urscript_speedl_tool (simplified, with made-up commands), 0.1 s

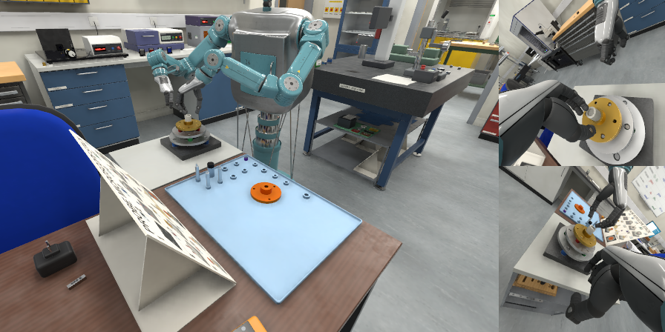R -354 400 1126, 1 100 0, 39 0 -92, 30, tips 16 16 107, 16 78 108, 6 44 74. L -222 352 961, 0 100 0, 100 0 5, 30, tips 15 -24 125, 23 -69 126, 7 -70 125. Base. Camera 514, 2 53 85, 100 -3 0

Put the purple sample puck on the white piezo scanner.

right: speedl(in_tool([0.000, 0.000, 0.000, 0.00, 0.00, 0.00]), a=5)
right: rq_move(176)
right: set_thumb([0.000, 0.000, 0.000])
right: set_index([0.000, 0.000, 0.000])
right: set_middle([0.000, 0.000, 0.000])
left: speedl(in_tool([-0.027, 0.045, -0.004, 0.01, 0.00, -0.18]), a=5)
left: rq_move(199)
left: set_thumb([0.000, 0.000, 0.000])
left: set_index([0.000, 0.000, 0.000])
left: set_middle([0.000, 0.010, 0.000])
set_base([0.000, 0.000, 0.00])
